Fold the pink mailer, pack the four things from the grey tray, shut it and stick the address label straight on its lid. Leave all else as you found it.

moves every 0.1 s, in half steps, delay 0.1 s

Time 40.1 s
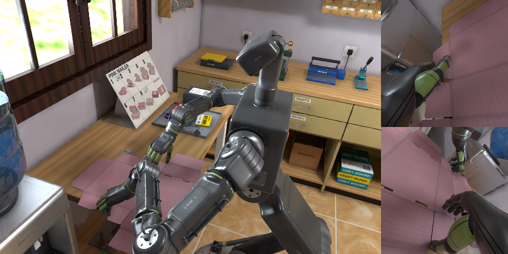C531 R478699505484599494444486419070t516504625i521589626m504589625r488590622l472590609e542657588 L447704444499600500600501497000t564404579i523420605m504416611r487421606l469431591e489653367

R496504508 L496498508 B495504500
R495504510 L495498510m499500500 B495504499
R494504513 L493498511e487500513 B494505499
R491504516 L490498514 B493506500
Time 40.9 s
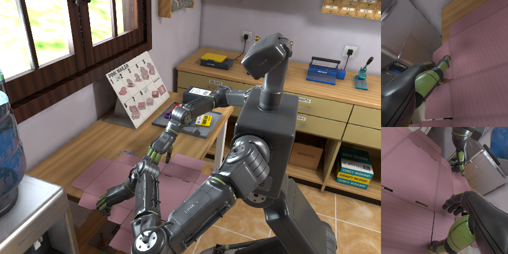C531 R478699505484599494443486419071t516504624i521589626m504589625r488590622l472590609e547655584 L447704444500600500600500497000t564404579i523420605m504416611r487421606l469431591e488655367

R486504522t501503501 L487498519 B490508500
R485504524 L486498522 B489509499
R483504525t501503500 L485498524 B488510499
R483504525t500503500 L485498524 B488510499
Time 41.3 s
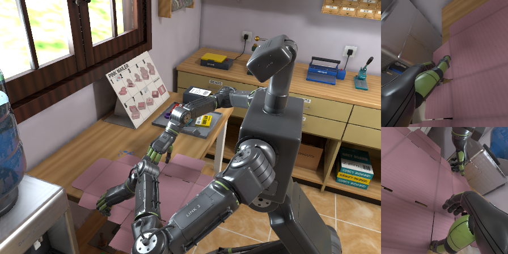C531 R477699505484599494443486419070t516504625i521589626m504589625r488590622l472590609e551654580 L447704444500600500600500497000t564404579i523420605m505416611r487421606l469431591e488656367

R484504527 L485498524 B488510500
R484504527498498501500t500504500 L484498527 B488510499
R482504527 L484498529 B487511499
R482504527 L484498527 B487511499
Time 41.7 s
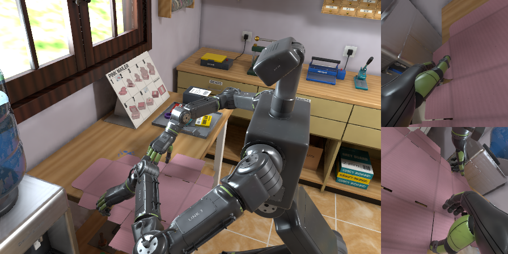C531 R477699505485599494444486419071t516504624i521589626m504589625r488590622l472590609e555653575 L447704444500600500600500497000t564404579i523420605m505416611r487421606l469431591e489658367

R482504527499500503500 L483498525 B487511499
R482504527e501494502 L484498527 B487511499
R481504530 L484498527500498500500 B487511499
R480504528 L483498525 B487511499
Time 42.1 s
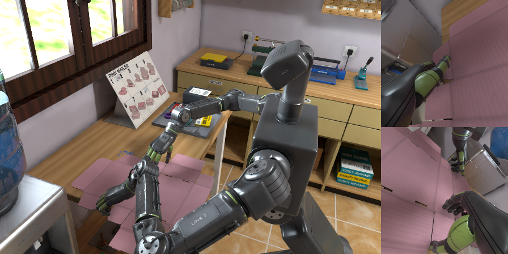C531 R477699505484599494443486419071t516504624i521589626m504589625r488590622l472590609e559651569 L447704444500600500600500496000t564404579i523420605m505416611r487421606l469431591e490659367

R482504527t499505501 L484498527 B487511499
R483504525 L484498527501500502500 B487510499
R483504525t498505501 L483498525 B487510499
R483504525t498505500 L485498524e490496525 B488510500
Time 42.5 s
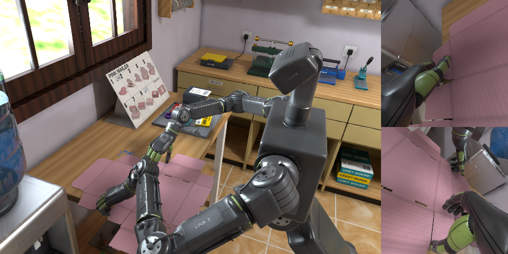C531 R477699505485599494443486419070t516504625i521589626m504589625r488590622l472590609e563651563 L447704444500600500600500497000t564404579i523420605m505416611r487421606l469431591e491660368

R483504525 L486498522 B489510500
R483504523498498501500 L486498522 B489509499
R484504521 L486500522 B489508499
R486504520t499503500 L488498519 B490508499
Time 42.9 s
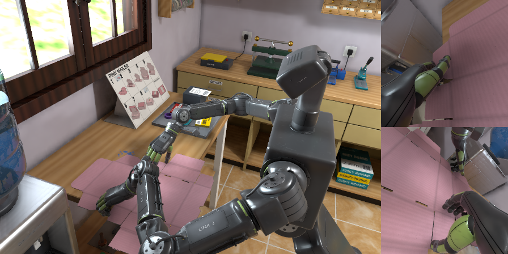C531 R477699505485599494443486419069t515505625i521589626m504589625r488590622l472590609e565651557 L447704444499600500600501497000t564404579i523420605m505416611r487421606l469431591e492659368

R488504519 L490496519 B491508499
R489504517t499502500 L489498517 B492507499
R488504515 L490500514500498500500 B492506500
R490504514t499502500 L492498513 B493506500
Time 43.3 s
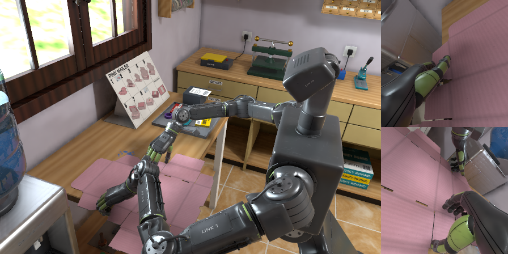C531 R477699505485599494443486419069t515506624i521589626m504589625r488590622l472590609e567651552 L447704444499600500600501497000t564404579i523420605m505416611r487421606l469431591e494659368

R491504512t499502500 L493498511 B494505500
R493504509 L493498511 B495504500
R494502508 L494498508 B495504500
R496502508 L496498508 B496503499
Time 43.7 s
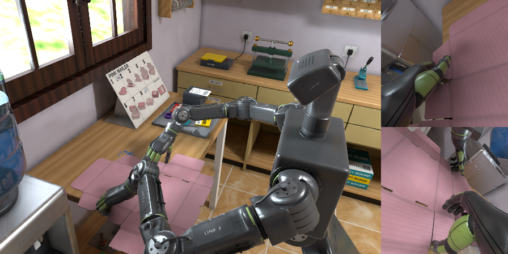C531 R477699505485599494443486419070t515504624i521589626m504589625r488590622l472590609e568651548 L447704443500600500600500498000t564404579i523420605m505416611r487421606l469431591e495659369

R497502503 L497498503 B498502499
L499498503 B499501500
Rt500501500
hold
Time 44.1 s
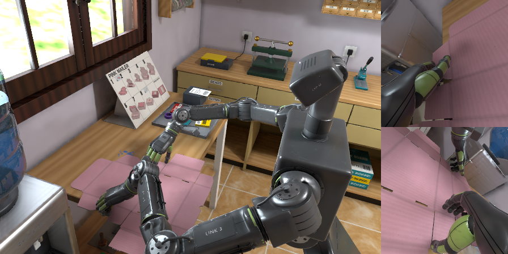C531 R477699505484599494443486419069t515505624i521589626m504589625r488590622l472590609e568651546 L447704444499600500600501497000t564404579i523420605m505416611r487421606l469431591e496659369

hold
R505486490505500502500 L501480496
R509476478509502507500 L498466494500498500500
R514468463512502510500t500500501 L490468495504494501500
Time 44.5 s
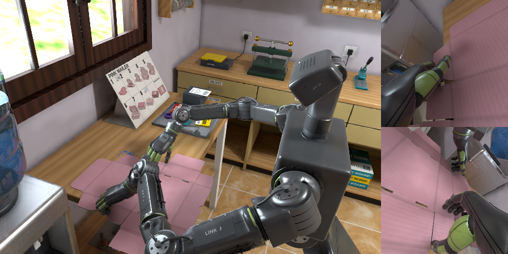C531 R477697504483599496443487419069t514506624i521589626m504589625r488590622l472590609e568651547 L447702443499600500600501497000t564404579i523420605m505416611r487421606l469431591e495659369

R519470453517502513500t500499500 L480482499508494499500
R522480441517502513500 L460492506511494500500
R524494432514502514500 L440496515513492502500
R526502425511502513500 L426496520513492502500
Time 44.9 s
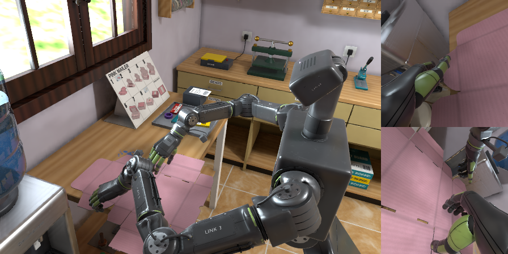C531 R481693493475596508443492418069t514505624i521589626m504589625r488590622l472590609e570648549 L440699444499600506600501502000t564404579i523420605m505416611r487421606l469431591e495657369

R527504422513500512500 L421496522513492502500
R527504422513500512500 L423496521513492502500
R526504425511502513500 L431500520511494502500e494480555
R523506434512502515500 L442514521507496502500
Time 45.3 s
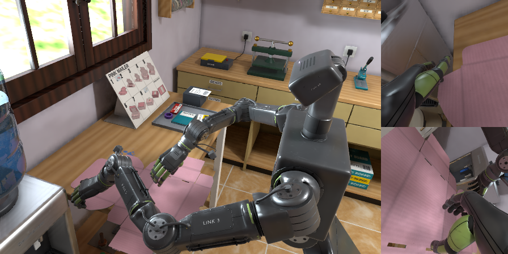C531 R486694477465592517443493418070t514505624i521589626m504589625r488590622l472590609e567651546 L423699450499599515600500508000t564404579i523420605m505416611r487421606l469431591e493655379

R520508448514500514500 L454530519
R514510467510500511500 L476540511
R508508482507500508500 L494540502
R505510490504500505500 L501536497
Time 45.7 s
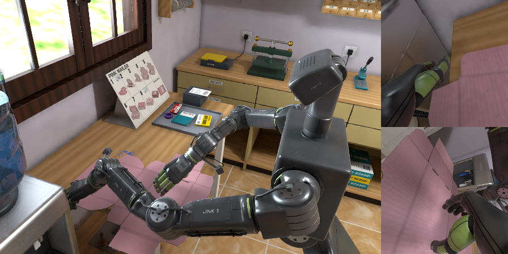C531 R489696468457587524443495418070t514505624i521589626m504589625r488590622l472590609e563657540 L415705453499598517600500509000t564404579i523420605m505416611r487421606l469431591e494653390

R502510495 L503528497
R502512499 L508516497
R502514499 L511506496
R504512499 L521498493
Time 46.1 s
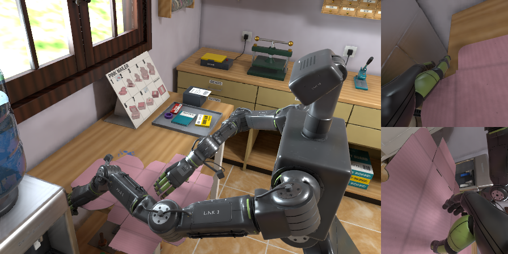C531 R490699467456586525443495418070t514505624i521589626m504589625r488590622l472590609e563660539 L416711453498598517600500509000t564404579i523420605m505416611r487421606l469431591e495655391

R503508497 L528498490
L526498489
Rt503500501 L520498491
L511496496
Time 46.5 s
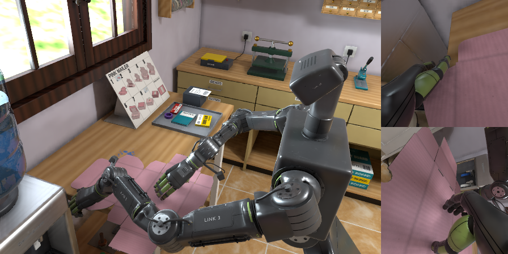C531 R490700467456586525443495418070t513504624i520589626m504589625r488590622l472590609e564661539 L421711451498598517600501509000t564404579i523420605m505416611r487421606l469431591e495658385

L506496498
Rt504501500i501501499
Rt505501500
hold
L502490499
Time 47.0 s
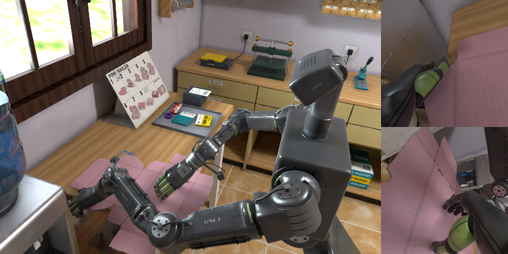C531 R490700467456586526443495418070t513504624i521589625m504589625r488590622l472590609e564661539 L421711450498598517600500509000t564404579i523419605m505416611r487421606l469431591e496659384

Rt506501500 L502482499500498500500
L502470499501496502500i500502501e490486497
L501462497501494502500
R503506501t506502501i501501501 L501458496500494500500
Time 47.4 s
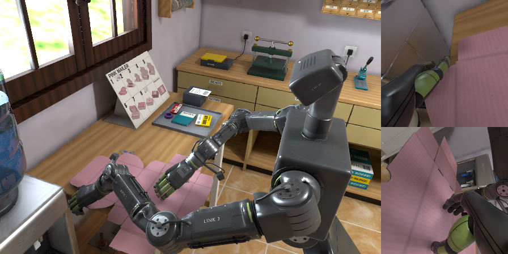C531 R490700467456586525443495418071t513503624i521589625m504589625r488590622l472590609e563661539 L421706450497598517599501511000t564404579i523419605m505416611r487421606l469431591e495657383

Rt507502501 L502458495500494500500
L505458496500494500500i500501499
Ri500501500 L507460495
Rt507502500 L508460497500498500500
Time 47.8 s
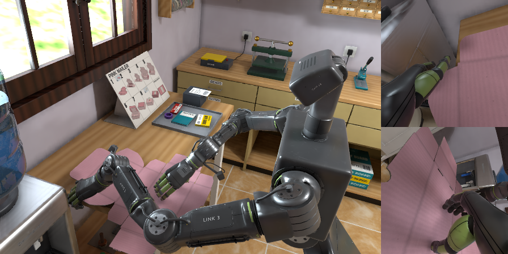C531 R490699467456586525443495418070t514504624i521589626m504589625r488590622l472590609e563661539 L422698450497598517599500516000t564404579i523421605m505416611r487421606l469431591e493654382

L509460497501498502500
Rt508502500 L513458495503498501500i500499500
L515460495
L513468493
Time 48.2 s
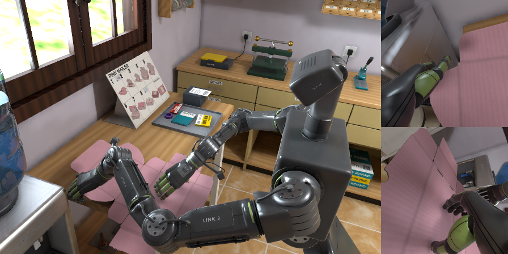C531 R490699467455586525444494418070t514504624i521589625m504589625r488590622l472590609e564660539 L424690449496598518599501517000t564404579i523420605m505416611r487421606l469431591e492652380

L509478495
Rt508503501 L505486496i499500499
hold
L502498499500498500500
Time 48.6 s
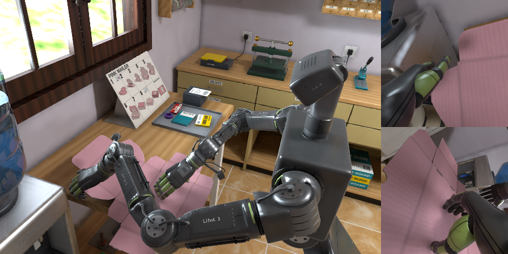C531 R490699467455586525444494418070t514504624i521589625m504589625r488590622l472590609e564660539 L426686448496598518599500517000t564404579i523419605m505416611r487421606l469431591e492651378

Rt509503500 Li500501499
hold
L501494497
L507486495
L513474493e495488487
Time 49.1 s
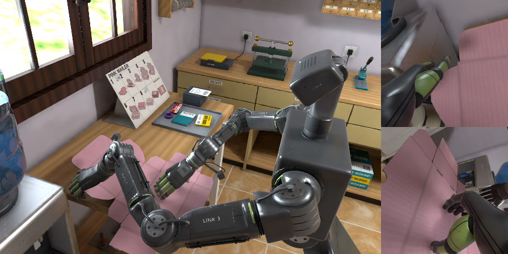C531 R490699467455586525444494418070t515504624i521589625m504589625r488590622l472590609e564660539 L426686448497598518598500518000t564404579i523419605m505416611r487421606l469431591e492651378

L520462491i500502499
Rt509504501 L528454488500502500500
L533450486
L536452483503502501500
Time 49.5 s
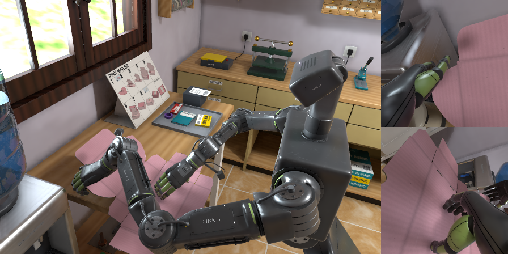C531 R490699467455586525444494417070t515504624i521589625m504589625r488590622l472590609e564661539 L430679447496598518599500517000t564404579i523419604m505416611r487421606l469431591e491649375

L541456483
Ri501500500 L545460482
Rt509504500 L549464482i500501500
L551468482500502500500
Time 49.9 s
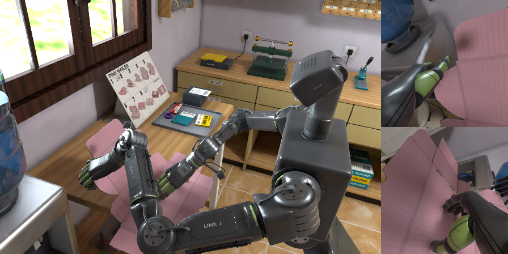C531 R490699467455586525444495418070t515504625i521589625m504589625r488590622l472590609e563660539 L438670443496598520599501516000t564404579i523420604m505416611r487421606l469431591e491647369

L553476481e503494473
L555480482
L556484480499504498500
L558488477499506498500
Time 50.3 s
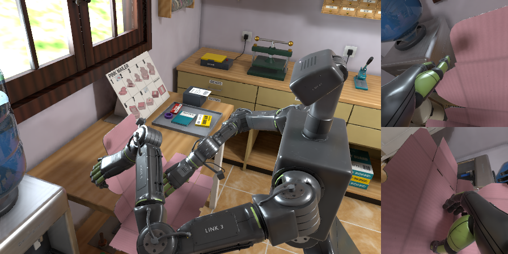C531 R490699467455586525443495418070t515504624i521590625m504589625r488590622l472590609e563660539 L449664440495598520599501516000t564404579i523419605m505416611r487421606l469431591e492646364

L556492478497506499500i501502500
L557494480496506499500m499500499e503496478
L557498482493510498500e499478475
Ri499500500 L556500484490514497500i500501500e498464471
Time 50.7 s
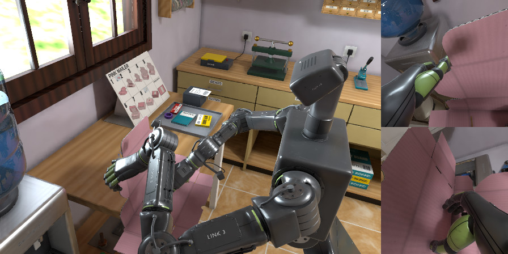C531 R490699467456586526443496418070t516504624i522589625m504589625r488590622l472590609e563660539 L461663435497598519599501511000t564404579i524420605m505416611r487421606l469431591e493647358

L554504485489516498500e500456470
Rt507504500 L553508483489516500500i499500500e501458472
L543510485489514500500m501501500
Rt506505500 L531508487491510499500
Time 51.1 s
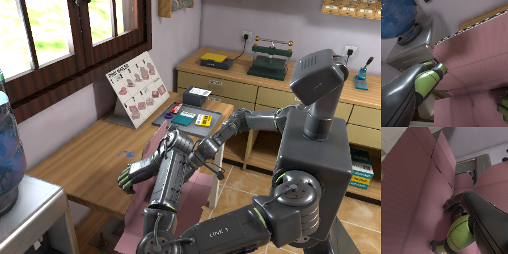C531 R490699467456586526443496418070t517504624i521590625m504589625r488590622l472590609e563660539 L473664431499599512600501501000t564404579i524420605m504415611r487421606l469431591e493638352

Rt506504501 L515502495m501501501
L506502498499502498500
L502500499
Lm499501500
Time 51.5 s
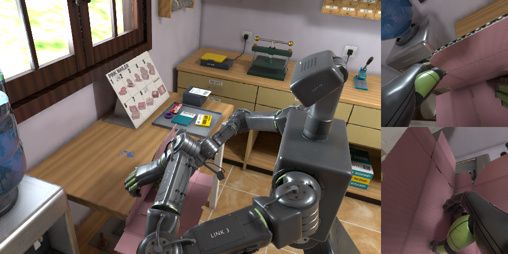C531 R490699467456586526443496418070t516504624i521590625m504589625r488590622l472590609e563661539 L477665429500600508600501496000t564404579i523420605m505416611r487421606l469431591e493638350

Rt505504500 L498498501
L490496501503494501500
L480492505504488501500
L469490509509480501500
